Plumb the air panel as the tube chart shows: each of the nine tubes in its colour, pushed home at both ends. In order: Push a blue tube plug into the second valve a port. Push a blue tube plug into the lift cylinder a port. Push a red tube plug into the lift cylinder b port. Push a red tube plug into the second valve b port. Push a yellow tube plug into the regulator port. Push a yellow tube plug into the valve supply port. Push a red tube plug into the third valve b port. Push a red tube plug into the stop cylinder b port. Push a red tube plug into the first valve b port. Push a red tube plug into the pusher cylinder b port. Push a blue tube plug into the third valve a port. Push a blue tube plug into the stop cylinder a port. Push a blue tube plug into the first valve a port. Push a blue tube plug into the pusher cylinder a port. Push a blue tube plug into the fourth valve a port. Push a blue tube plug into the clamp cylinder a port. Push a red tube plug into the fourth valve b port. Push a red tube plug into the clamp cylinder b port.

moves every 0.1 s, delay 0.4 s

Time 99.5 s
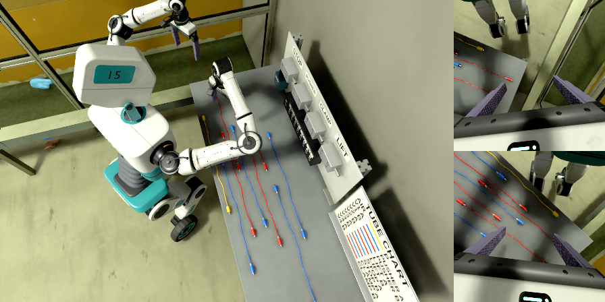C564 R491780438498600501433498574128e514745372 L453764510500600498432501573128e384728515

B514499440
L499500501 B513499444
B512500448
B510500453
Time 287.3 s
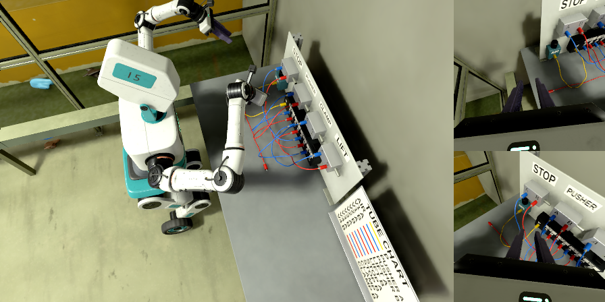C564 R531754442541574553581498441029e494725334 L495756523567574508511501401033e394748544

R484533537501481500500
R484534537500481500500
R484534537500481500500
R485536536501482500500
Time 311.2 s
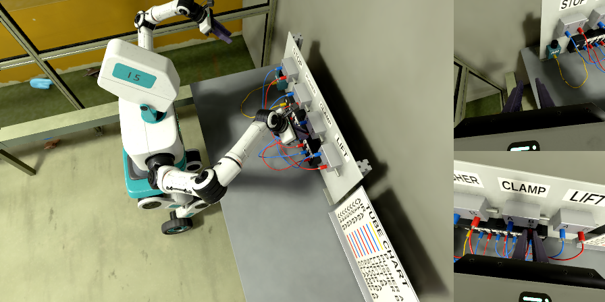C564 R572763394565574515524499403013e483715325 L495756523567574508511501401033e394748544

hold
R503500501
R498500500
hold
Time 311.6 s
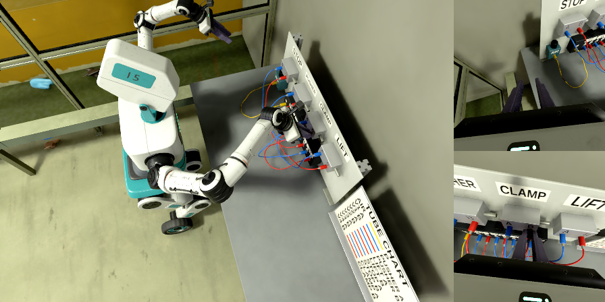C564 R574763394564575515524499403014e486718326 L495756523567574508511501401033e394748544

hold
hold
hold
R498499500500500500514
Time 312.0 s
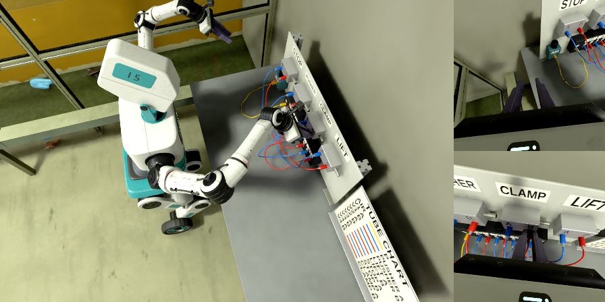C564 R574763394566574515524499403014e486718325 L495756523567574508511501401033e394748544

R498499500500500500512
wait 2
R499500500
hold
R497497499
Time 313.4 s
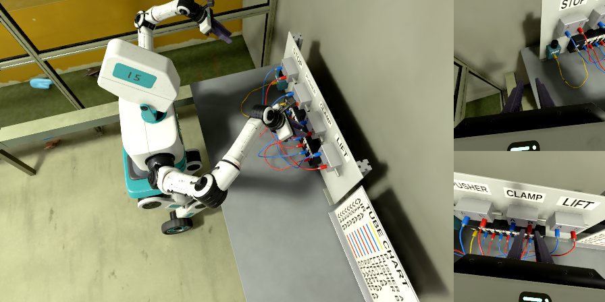C564 R563750392566573516524499403030e479714319 L495756523567574508511501401033e394748544

R483480496
R491489498
hold
hold
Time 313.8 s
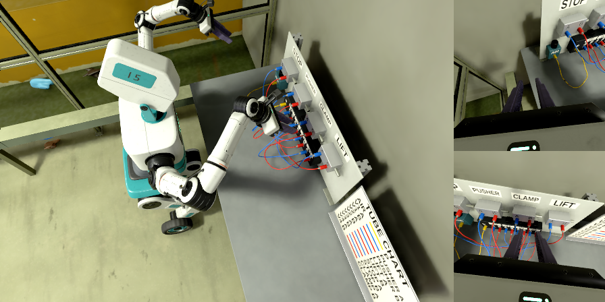C564 R551737389566574515524499403033e473710317 L495756523567574508511501401033e394748544

R500501500
hold
hold
hold
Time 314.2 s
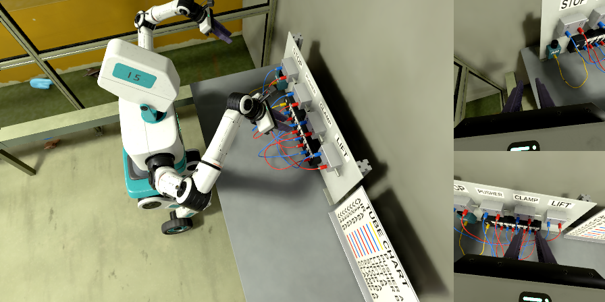C564 R548732388565574515524499403033e470708316 L495756523567574508511501401033e394748544

hold
hold
hold
hold
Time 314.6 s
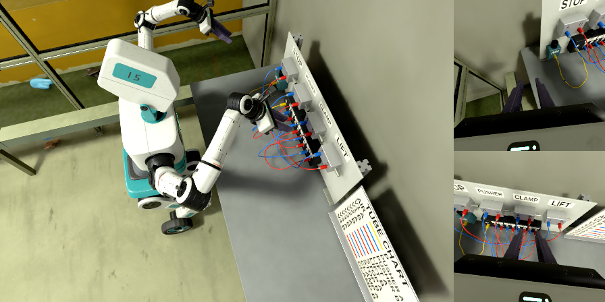C564 R548733388565574515524499403033e470708316 L495756523567574508511501401033e394748544

hold
hold
hold
hold
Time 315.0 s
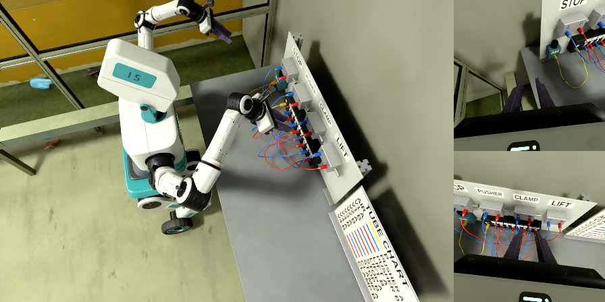C564 R548733388565574515524499403033e470708316 L495756523567574508511501401033e394748544

done
